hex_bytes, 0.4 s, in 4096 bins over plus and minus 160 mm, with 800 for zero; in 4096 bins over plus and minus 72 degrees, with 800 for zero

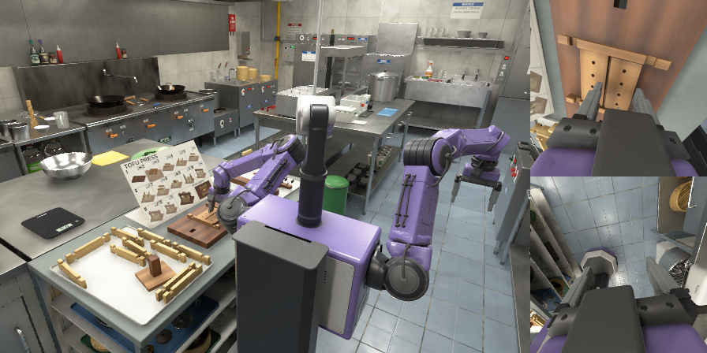R 681 508 939, 0 100 0, 85 0 -52, 94. L -194 745 1238, -19 97 12, 83 22 -50, 57. Base. Camera 805, 1 42 91, 100 -2 0

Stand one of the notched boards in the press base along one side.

8008008008008008000006E47446F27F57F9803B81800800800
